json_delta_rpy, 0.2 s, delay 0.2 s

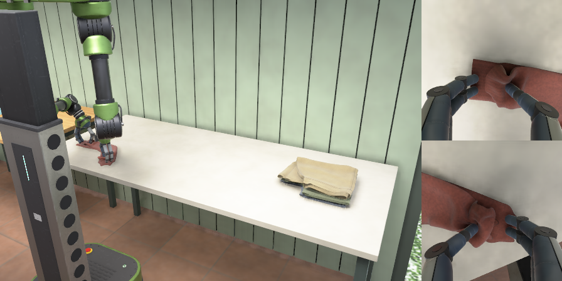R 272 12 23, 0 0 -100, -45 -89 0, 46, tips 0 -32 145, 12 31 147, -12 31 147. L 386 278 23, 0 0 -100, 19 -98 0, 46, tips 0 32 145, 12 -31 147, -12 -31 146. Base. Camera -1003 -1319 856, 80 45 -39, 48 -88 -2

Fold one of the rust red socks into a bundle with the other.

{"right": {"position": {"x": 0.3, "y": -1.0, "z": -2.4}, "grip": 0.37}}
